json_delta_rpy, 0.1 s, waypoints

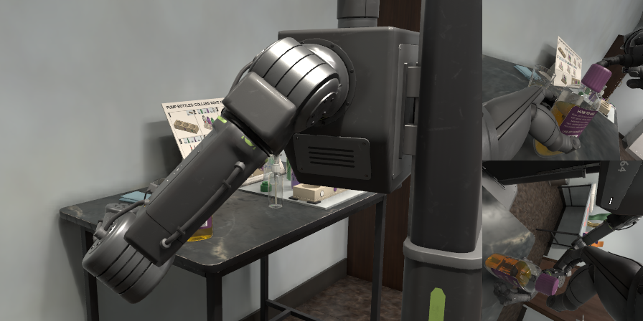R 402 -81 173, 55 50 -67, -70 71 -5, 50, tips 12 8 104, 20 71 105, 5 71 105, -9 34 55, -18 33 50. L 423 -65 60, -57 -77 -29, -78 62 -9, 54, tips 13 -5 104, 16 -73 105, 4 -71 105, -11 -70 102, -24 -69 92. Base. Camera -190 805 397, 48 -85 -20, -87 -49 -1

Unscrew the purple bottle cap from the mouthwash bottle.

{"right": {"position": {"x": -7.0, "y": -3.9, "z": -12.0}, "rotation": {"roll": 15.2, "pitch": -12.9, "yaw": -5.4}, "grip": 0.61, "thumb": {"thumb_x": 0.0, "thumb_y": -0.2, "thumb_z": 0.0}, "index": {"index_x": 0.0, "index_y": 0.2, "index_z": 0.0}, "middle": {"middle_x": 0.0, "middle_y": 0.1, "middle_z": 0.0}, "ring": {"ring_x": -0.1, "ring_y": 0.0, "ring_z": 0.1}, "little": {"little_x": 0.3, "little_y": 0.0, "little_z": 0.1}}, "left": {"position": {"x": -3.5, "y": -2.0, "z": 2.0}, "rotation": {"roll": -0.9, "pitch": 5.1, "yaw": 1.0}, "grip": 0.70, "thumb": {"thumb_x": 0.0, "thumb_y": 0.7, "thumb_z": 0.0}, "index": {"index_x": 1.6, "index_y": -1.1, "index_z": 0.1}, "middle": {"middle_x": 0.0, "middle_y": -2.6, "middle_z": -0.1}, "ring": {"ring_x": 0.6, "ring_y": -4.2, "ring_z": -0.1}, "little": {"little_x": 0.2, "little_y": -6.9, "little_z": -0.4}}, "base": {"forward": 0.1, "left": -0.3, "turn_left": 0.0}}
